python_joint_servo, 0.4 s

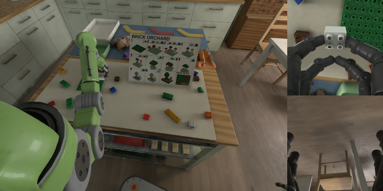R joints 52 -13 38 93 122 137 67, 306 -528 824, 3 -21 -98, 99 12 0, 126, tips 18 -74 147, 18 74 147, -18 74 147, -18 -74 147. L joints 34 31 35 52 54 -137 -46, 579 516 954, 19 8 -98, -42 91 -1, 26, tips 18 21 148, 18 -22 148, -18 -8 144, -18 7 144. Torso joints 675. Base. Head 23 51. Camera 103 29 1516, 58 24 -78, 38 -92 0
right.servo_j([0.909, -0.223, 0.658, 1.622, 2.133, 2.388, 1.166])
right.gripper.move(0.126)
right.move_thumb(0.018, -0.074, 0.147)
right.move_index(0.018, 0.074, 0.147)
right.move_middle(-0.018, 0.074, 0.147)
right.move_ring(-0.018, -0.074, 0.147)
left.servo_j([0.587, 0.545, 0.618, 0.916, 0.950, -2.397, -0.803])
left.gripper.move(0.026)
left.move_thumb(0.018, 0.021, 0.148)
left.move_index(0.018, -0.022, 0.148)
left.move_middle(-0.018, -0.008, 0.144)
left.move_ring(-0.018, 0.007, 0.144)
torso.move(0.675)
base.move(0.000, 0.000, 0.000)
head.move(0.393, 0.896)

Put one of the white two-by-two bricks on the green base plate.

right.servo_j([0.910, -0.223, 0.657, 1.622, 2.134, 2.387, 1.166])
left.servo_j([0.650, 0.747, 0.388, 0.807, 0.828, -2.176, -1.070])
left.gripper.move(0.011)
left.move_thumb(0.018, 0.010, 0.144)
left.move_index(0.018, -0.004, 0.142)
left.move_middle(-0.018, -0.007, 0.144)
left.move_ring(-0.018, 0.005, 0.143)
